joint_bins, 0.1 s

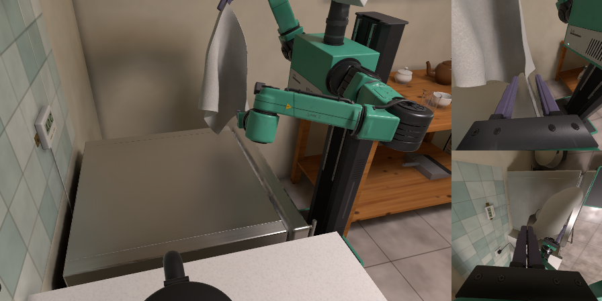R joints 155 17 -106 62 -51 94 138, 415 7 443, 50 17 -85, -87 7 -49, 2. L joints -68 100 74 113 164 -72 101, 368 120 174, -18 -93 -33, -98 19 0, 37. Torso joints 691. Camera 657 911 598, -23 -80 -55, -96 26 2

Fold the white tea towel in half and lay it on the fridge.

128 128 128 128 128 128 128 0 128 130 126 132 128 133 128 110 128
